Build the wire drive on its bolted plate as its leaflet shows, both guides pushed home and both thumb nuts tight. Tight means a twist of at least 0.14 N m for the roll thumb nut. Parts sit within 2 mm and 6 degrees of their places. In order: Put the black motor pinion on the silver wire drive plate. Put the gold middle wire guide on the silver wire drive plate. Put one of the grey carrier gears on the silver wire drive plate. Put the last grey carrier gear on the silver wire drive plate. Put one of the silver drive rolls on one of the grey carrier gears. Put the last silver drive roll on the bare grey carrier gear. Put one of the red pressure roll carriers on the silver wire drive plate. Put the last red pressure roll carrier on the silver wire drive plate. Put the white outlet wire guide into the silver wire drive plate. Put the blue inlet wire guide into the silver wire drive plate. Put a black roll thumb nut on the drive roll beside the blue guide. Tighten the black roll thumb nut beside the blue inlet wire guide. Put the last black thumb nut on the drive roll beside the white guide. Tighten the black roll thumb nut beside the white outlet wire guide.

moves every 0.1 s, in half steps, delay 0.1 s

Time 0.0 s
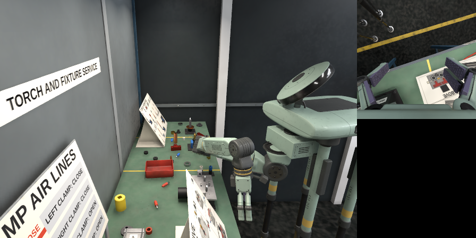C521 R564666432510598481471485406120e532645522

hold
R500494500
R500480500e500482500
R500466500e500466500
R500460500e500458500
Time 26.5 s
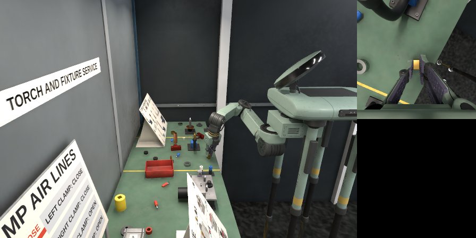C521 R546680567489597524590500543014e606629625

hold
R500498500
R500488500
R500474500
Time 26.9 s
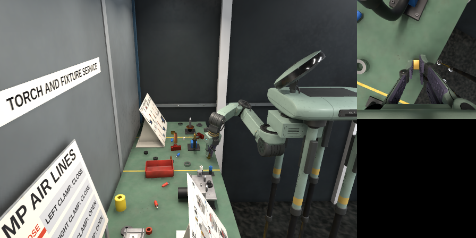C521 R546680567489597524590500543013e606629625

R500470500
R500474500
R500484500
hold
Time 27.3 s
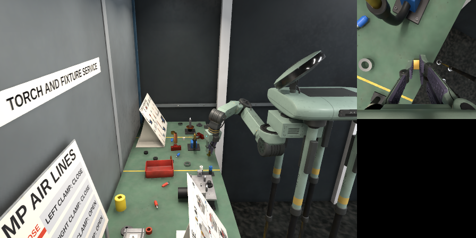C521 R546674567489597524590500543013e607626624

hold
R497482499498482501500e521482499
R495460496496462501500e529482500
R491438489494446502500
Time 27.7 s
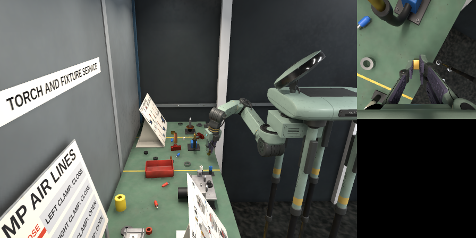C521 R546672567488597523588500548013e608625624

R482428483495434503500e502510503
R475424476502428503500e498482494
R470424469508426505500e481478489
R467426464510426505500e458490487
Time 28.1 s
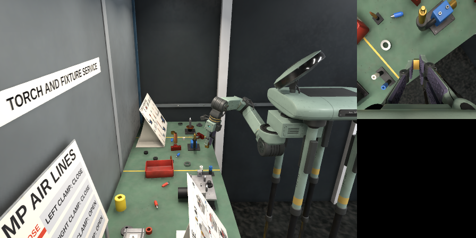C521 R542657563478597512557503582013e610623623

R463432462512426504500e444496484
R460434457514424503500
R460438454517426503500
R460444450517428503500
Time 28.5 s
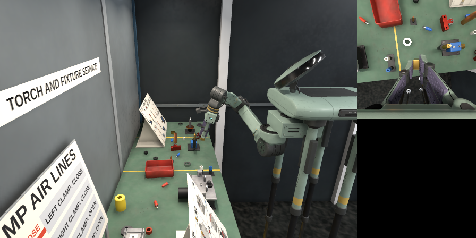C521 R534642555470595506504495600013e599621619

R459452441517428503500
R461464433518426505500
R464478426518426505500
R472496420517428503500
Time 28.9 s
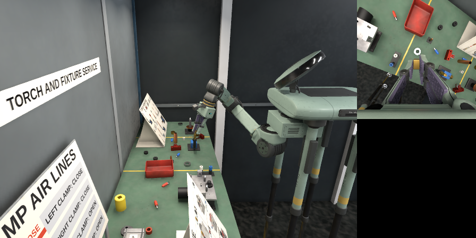C521 R526631542466594500451482585013e584618611

R480512418514428500500
R487526418513424498500
R494534421511426498500e458510468
R501538421508428497500e463510469
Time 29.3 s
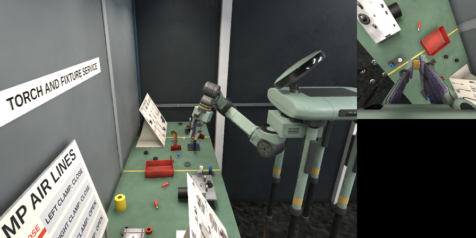C521 R520633525468595493414474544013e570619602

R506538417504436495500
R507536409496462491500
R510534402490486485500
R516530396488496482500
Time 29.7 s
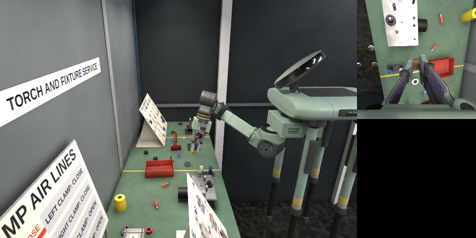C521 R521641506478596484403478503013e560622593

R516528396490498480500
R515526406491498479500
R513526425492498481500
R509528451496498486500
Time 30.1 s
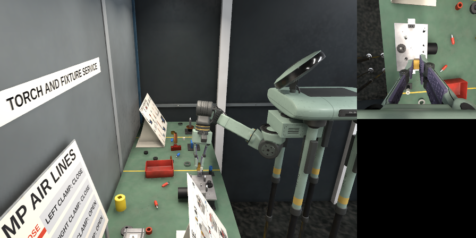C521 R524648484492597477400492501013e550624579

R505528478497500492500
R502526492
R500526500
R499526503
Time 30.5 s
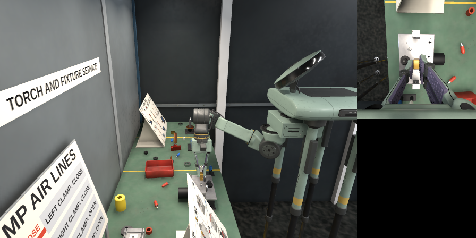C521 R525654477500597474400499500013e547627574

R501524502
R500514500
hold
R500500500
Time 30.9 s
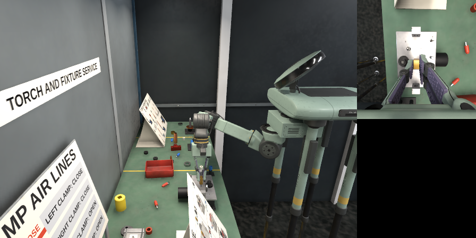C521 R525659477499597474400499500013e546630576

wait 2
R502500499499500498500
hold
R502508499499502498500
R500514500
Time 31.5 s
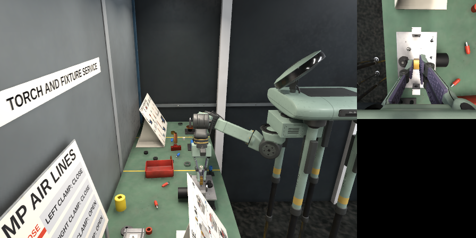C521 R526659477500596474400500500013e546630576

R500510500
hold
R500500500
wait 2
R500504500
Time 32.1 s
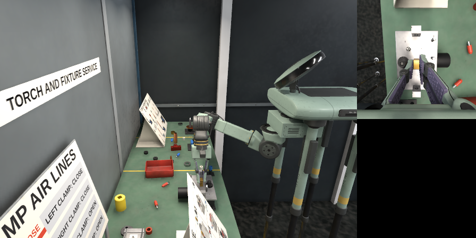C521 R526661477500596474400501501013e546631576

R500508500
R500508500
hold
hold
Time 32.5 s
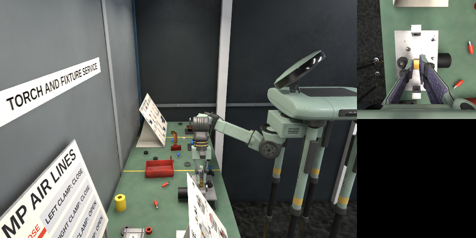C521 R525662477500596474400501501013e546632576

R500500500502500499515
R500500500502500499509
hold
hold
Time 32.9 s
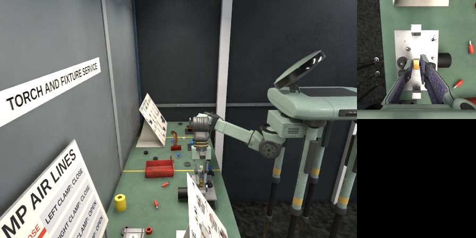C521 R526662477501597474400501501021e546632576

hold
hold
E507499
E528498
E558496
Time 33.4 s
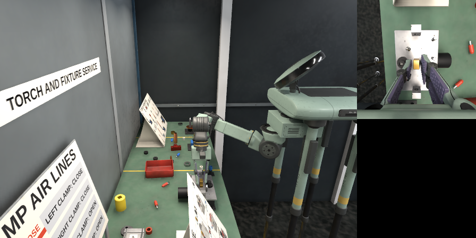C521 R526662477501597474400501501022e546632576

E592494
E619491
E638490
E646489
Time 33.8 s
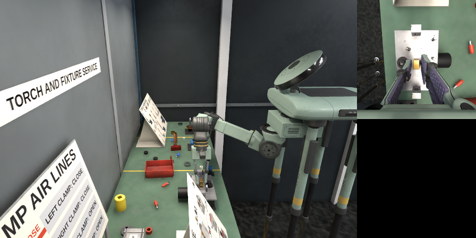C521 R526662477501597474400501501022e546632576

E641490
E626491
E599493
E564496
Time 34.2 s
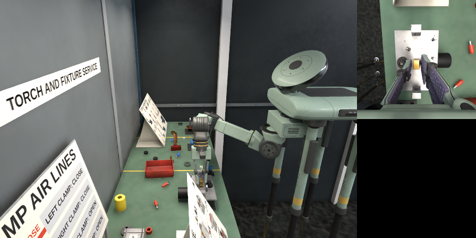C521 R526662477501597474400501501022e546632576

hold
hold
hold
hold
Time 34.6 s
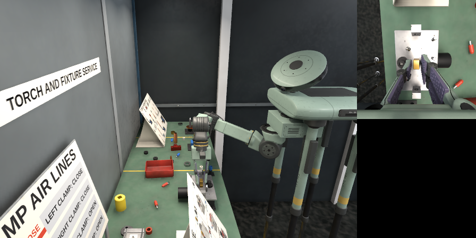C521 R526662477501597474400501501022e546632576

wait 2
R500478500
R498456499499500502527
R490446493499508509500
R479448488502518516500
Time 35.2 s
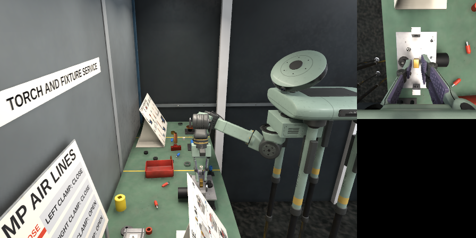C521 R525659477501597474400501501022e546629575

R459458475500524522500
R440472464499526523500
R426486455497530522500e488490453
R420496451493532517500e476514446
